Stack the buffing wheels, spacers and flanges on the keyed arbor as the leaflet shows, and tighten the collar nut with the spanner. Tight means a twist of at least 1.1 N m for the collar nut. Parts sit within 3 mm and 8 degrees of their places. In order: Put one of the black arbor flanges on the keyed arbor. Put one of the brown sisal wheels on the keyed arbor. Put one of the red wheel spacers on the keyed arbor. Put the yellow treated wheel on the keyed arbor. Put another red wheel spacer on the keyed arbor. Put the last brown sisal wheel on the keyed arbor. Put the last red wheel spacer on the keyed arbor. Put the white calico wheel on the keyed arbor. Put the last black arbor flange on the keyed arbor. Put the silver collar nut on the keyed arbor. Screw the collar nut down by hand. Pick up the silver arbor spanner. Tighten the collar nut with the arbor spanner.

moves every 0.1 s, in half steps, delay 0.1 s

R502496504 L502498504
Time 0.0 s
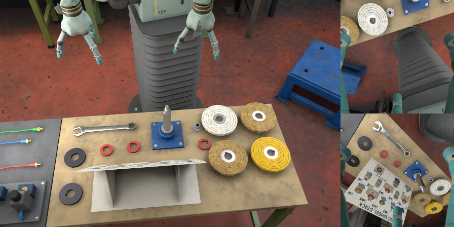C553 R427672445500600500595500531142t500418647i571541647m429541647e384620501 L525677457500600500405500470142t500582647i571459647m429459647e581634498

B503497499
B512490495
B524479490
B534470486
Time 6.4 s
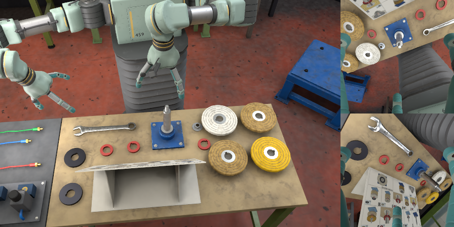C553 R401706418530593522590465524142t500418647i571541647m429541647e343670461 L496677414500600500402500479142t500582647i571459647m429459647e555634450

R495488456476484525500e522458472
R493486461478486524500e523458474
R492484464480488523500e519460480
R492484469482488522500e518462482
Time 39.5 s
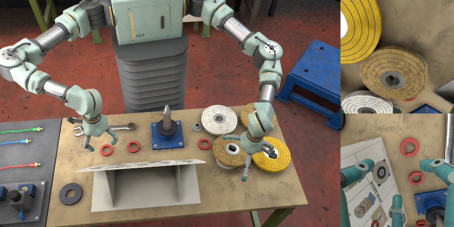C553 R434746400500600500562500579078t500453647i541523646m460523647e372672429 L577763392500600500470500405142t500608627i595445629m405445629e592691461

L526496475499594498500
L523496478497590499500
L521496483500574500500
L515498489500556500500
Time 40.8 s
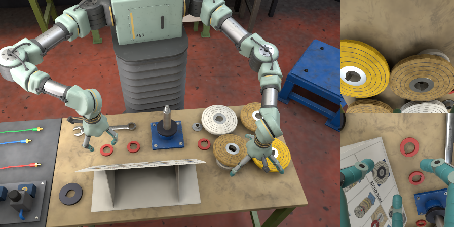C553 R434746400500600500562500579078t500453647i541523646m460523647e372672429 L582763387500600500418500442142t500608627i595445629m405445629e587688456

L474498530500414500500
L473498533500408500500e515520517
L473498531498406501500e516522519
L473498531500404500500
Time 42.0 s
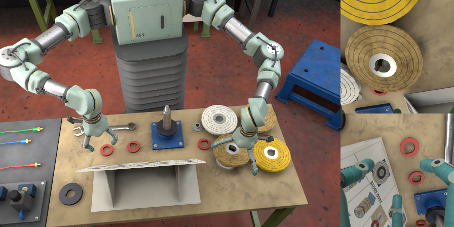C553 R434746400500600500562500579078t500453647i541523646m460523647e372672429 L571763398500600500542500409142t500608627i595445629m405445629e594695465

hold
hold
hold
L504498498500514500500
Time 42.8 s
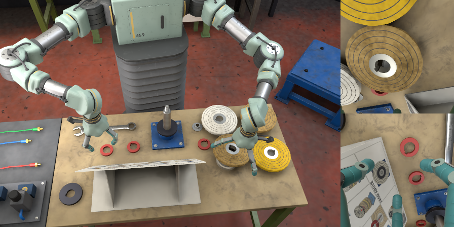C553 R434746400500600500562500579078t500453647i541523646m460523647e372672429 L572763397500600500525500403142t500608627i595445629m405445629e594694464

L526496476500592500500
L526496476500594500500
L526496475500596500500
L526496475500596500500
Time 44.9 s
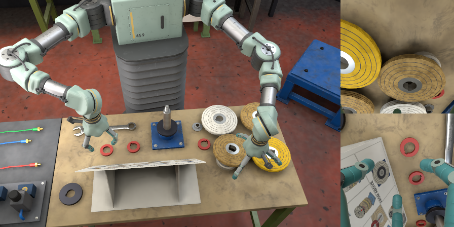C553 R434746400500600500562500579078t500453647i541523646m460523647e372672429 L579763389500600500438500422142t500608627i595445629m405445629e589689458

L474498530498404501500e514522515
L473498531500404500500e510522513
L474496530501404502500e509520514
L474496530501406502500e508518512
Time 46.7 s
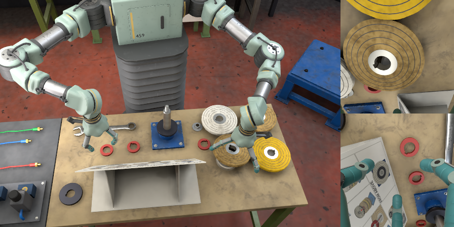C553 R434746400500600500562500579078t500453647i541523646m460523647e372672429 L570764399498600498551499414142t500608627i595445629m405445629e596696467

L501546511487468510500
L502550508493480508500
L498548505495490504500
L499538498498494501500
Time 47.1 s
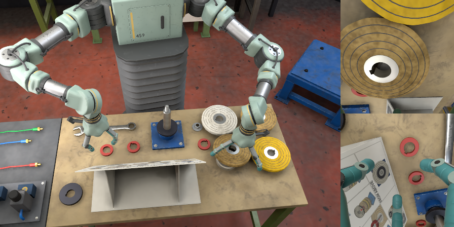C553 R434745400500600500562500579078t500453647i541523646m460523647e372672429 L570771401494599490566497425142t500608627i595445629m405445629e598703472

L498524490502492499500
L498510481505488497500
L499502474507484497500
L499500470509484496500
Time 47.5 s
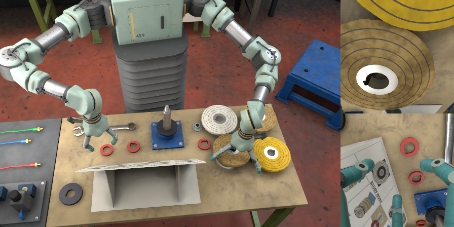C553 R434746400500600500562500579078t500453647i541523646m460523647e372672429 L570776399494599491570498429142t500608627i596444628m405445629e595706470

L497500466509482496500
L497500466509482496500
L497500466509480496500i499501501
L495498467506482495500
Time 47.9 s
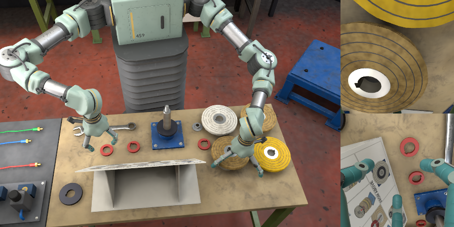C553 R434746400500600500562500579078t500453647i541523646m460523647e372672429 L570777394497600496576500435142t500608627i598444626m405445629e590705465

L496500473506484495500i497501502
L496498487505486496500
L494490501502490495500
L491484513497492495500
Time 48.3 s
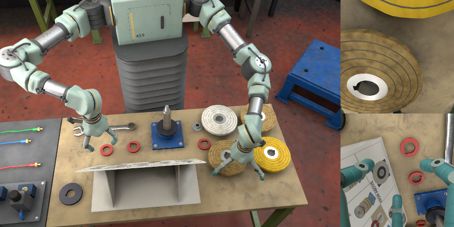C553 R434746400500600500562500579078t500453647i541523646m460523647e372672429 L570777389500600500582500442142t500608627i594446630m405445629e583704458

L487480524496492495500
L489482523496494495500i502499499
Li502499498
L495492509
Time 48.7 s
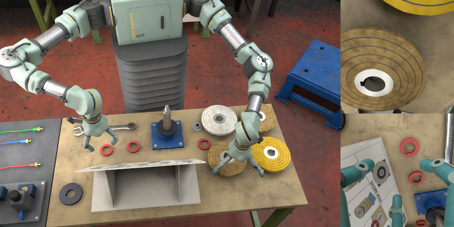C553 R434746400500600500562500579078t500453647i541523646m460523647e372672430 L568775392502600498584497445142t500608627i594445630m405445629e586704460

hold
hold
hold
L496498500t500496504i496503503m504503503
L492498497t500488510i489507508m511507508
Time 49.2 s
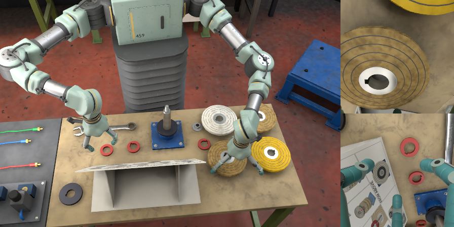C553 R434746400500600500562500579078t500453647i541523646m460523647e372672429 L568774392503600498584496446142t500608627i594446630m405445629e587703461

Lt500488510i489507509m511507509
Lt500487510i490506508m511506508
Lt500488508i502498498m499499498
Lt500488507i503497496m497498497
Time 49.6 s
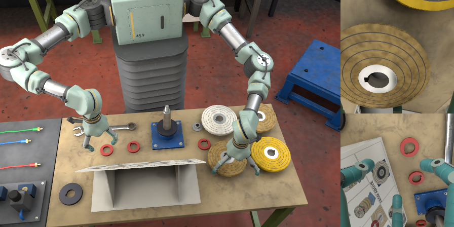C553 R434746400500600500562500579078t500453647i541523646m460523647e372672429 L567774392503600498584497446142t500596638i587451636m414451636e586703460

Lt500490506
Lt500492504i502498498
L499496503t500494502
Lt500495501
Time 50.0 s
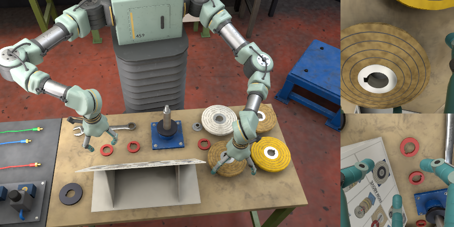C553 R434746400500600500562500579078t500453647i541523646m460523647e372672429 L567774392503600498584496446142t500583646i589449633m411449633e586703460

hold
Lt500499500
Lt500501500
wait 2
Lt500508497i496502503m504502503
Lt500498500i486508509m514508509
Lt500502500i493504505m507503505
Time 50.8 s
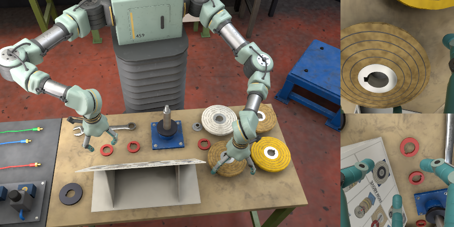C553 R434746400500600500562500579078t500453647i541523646m460523647e372672429 L567774392503600498584496446142t500583646i588449634m413450635e586703460

Lt500496501i502499499m501500501
Lt500498500m500498499
Lt500496500
Lt500499500i501498499m501500500
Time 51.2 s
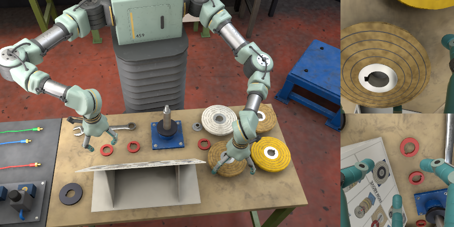C553 R434746400500600500562500579078t500453647i541523646m460523647e372672429 L567774391503600498584496446142t500578647i589449634m414451636e586703460

Li501499498
Lt500501500m500499500
Li501499499
hold
Lt500503499i490506507m510506506
Lt500491502i476514513m524514511
Lt500479504i464521515m537522513
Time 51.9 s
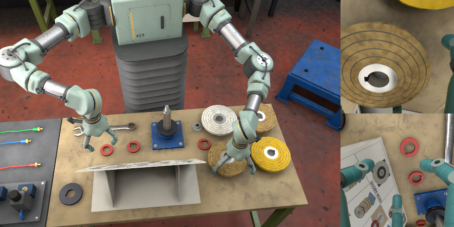C553 R434746400500600500562500579078t500453647i541523646m460523647e372672429 L567774392503600498584497446142t500579646i587450635m416452637e586703460

Lt500479504i464519514m536520512
Lm536515510
Lt500494501i464513512m536512510
hold
Lm536511510
hold
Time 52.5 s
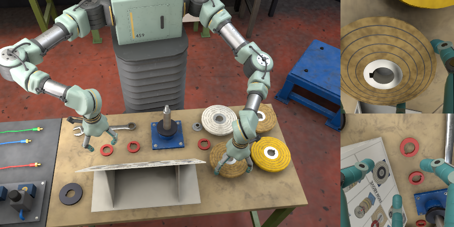C553 R434746400500600500562500579078t500453647i541523646m460523647e372672429 L567774392503600498584497446142t500562650i586459637m419462640e586703460

hold
Li463512512
Lm536510509
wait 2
L501496502
L502488504i463511512
L502478504
L501470502
L501466502m537509509
L501468502
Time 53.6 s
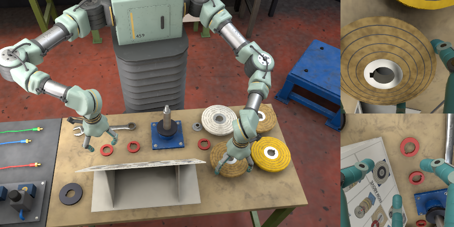C553 R434746399500600500562500579078t500453647i541523646m460523647e372672429 L567772392503600498584496446142t500563650i586459638m418463640e586702460

L499476503
hold
hold
hold
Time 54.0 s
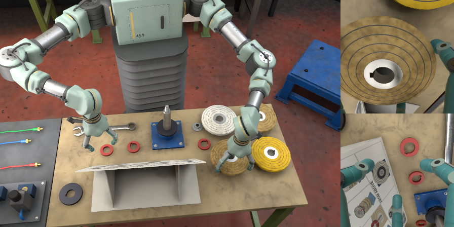C553 R434746400500600500562500579078t500453647i541523646m460523647e372672430 L567768391503600498584496446142t500563650i586459638m419463640e587700460

L500474504
L496450506
L476418516500502500500
L449398529501506502500i462510511
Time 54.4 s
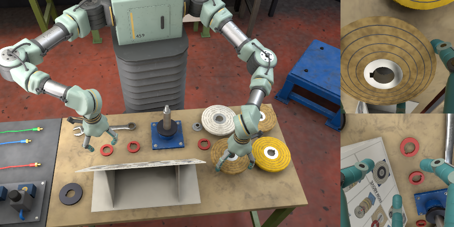C553 R434746400500600500562500579078t500453647i541523646m460523647e372672430 L567765392503600498584496446142t500563650i586459638m419463640e588699460

L422392541501510502500
L404394550501514502500
L395400554500514500500
L390402557500514500500m537508509
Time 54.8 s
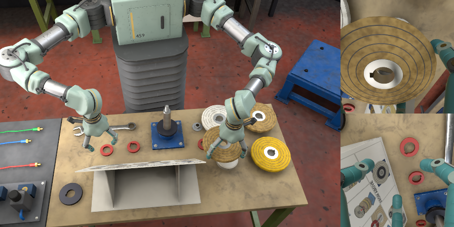C553 R434746400500600500562500579078t500453647i541523646m460523647e372672430 L553747398502600497580496441142t500563650i585459638m418463640e590688459

L391404559502514499500
L391404559503514501500
L389408560503514501500
L385412561501514502500m538508509
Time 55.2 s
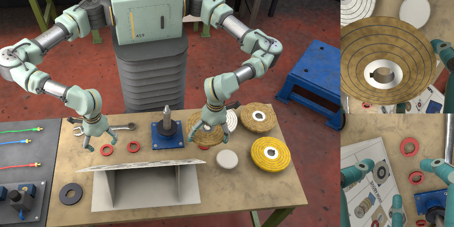C553 R434746400500600500562500579078t500453647i541523646m460523647e372672429 L538734406503600497576496435142t500563650i585459638m418462640e588682457

L380424564501514502500e443468459
L377438567501514502500e432480455
L375462568500514500500
L378482565500514500500i462509511
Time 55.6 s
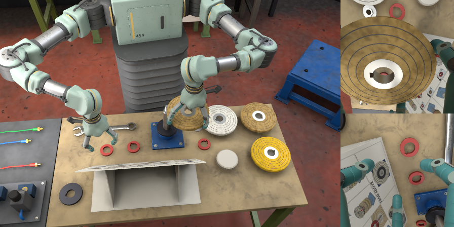C553 R434746400500600500562500579078t500453647i541523646m460523647e372672429 L519723415502600497571497430142t500563650i585459638m419462640e580676451

L398496555500512500500
L423502543
L456500528501506502500
hold
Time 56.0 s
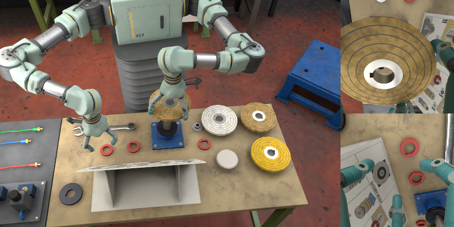C553 R434746400501600500562500579078t500453647i541523646m460523647e372672429 L503722423503600497567496426142t500563650i585459638m418462640e569677444

L495498507
hold
hold
Lm538507509
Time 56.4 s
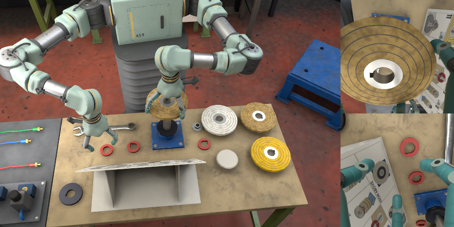C553 R434746400500600500562500579078t500453647i541523646m460523647e372672429 L501722424502600497566497425142t500563650i585459638m418462640e567677443

L502510504t500491500i458511511m542510509
L500532504t500490500i457511512m543510509
L501554506500498500500
L502562504
L502560504i456512512
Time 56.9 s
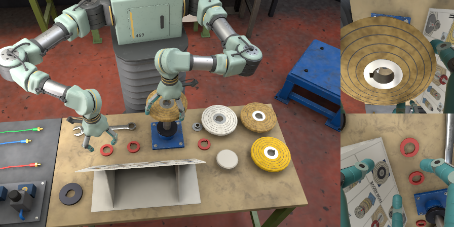C553 R434746400501600500562500579078t500453647i541523646m460523647e372672429 L501727424502600497566497425142t500562650i585459638m419462640e567680444

L501552502
L502550504
L502550504i457512512
L502546504m544510509
